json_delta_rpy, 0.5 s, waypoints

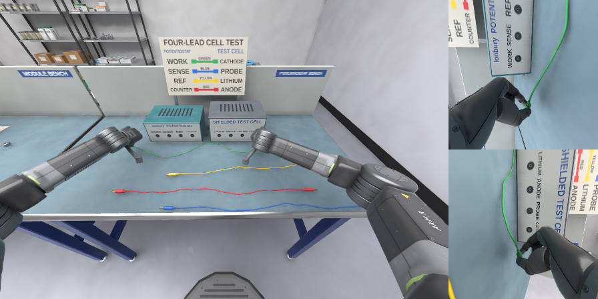R 648 -197 49, 34 -62 -71, 88 48 0, 0, tips 16 37 124, 16 58 126, 7 45 62, -10 43 55, -22 42 50. L 644 451 52, 29 65 -70, -91 41 0, 1, tips 17 -35 124, 16 -56 126, 6 -46 61, -10 -43 55, -22 -42 50. Base. Head 0 40. Camera 104 1 523, 73 0 -68, 0 -100 0

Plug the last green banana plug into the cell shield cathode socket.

{"right": {"position": {"x": -3.4, "y": 14.5, "z": 3.5}, "rotation": {"roll": 0.0, "pitch": 0.0, "yaw": 15.3}, "thumb": {"thumb_x": 3.5, "thumb_y": 19.0, "thumb_z": -7.3}, "index": {"index_x": 4.0, "index_y": -20.9, "index_z": -8.9}, "middle": {"middle_x": 0.0, "middle_y": 0.0, "middle_z": 0.9}, "ring": {"ring_x": -0.1, "ring_y": 0.3, "ring_z": -0.1}, "little": {"little_x": 0.7, "little_y": -0.9, "little_z": 0.5}}, "left": {"position": {"x": -5.8, "y": -30.5, "z": 2.3}, "rotation": {"roll": -0.3, "pitch": 0.1, "yaw": -16.7}, "grip": 0.00, "thumb": {"thumb_x": 1.8, "thumb_y": -19.3, "thumb_z": -7.1}, "index": {"index_x": 4.2, "index_y": 19.6, "index_z": -8.3}, "middle": {"middle_x": 0.0, "middle_y": 1.0, "middle_z": 1.0}, "ring": {"ring_x": -0.1, "ring_y": -0.3, "ring_z": -0.3}, "little": {"little_x": 1.0, "little_y": 0.0, "little_z": 1.0}}, "base": {"forward": 0.0, "left": -0.1, "turn_left": 0.0}}
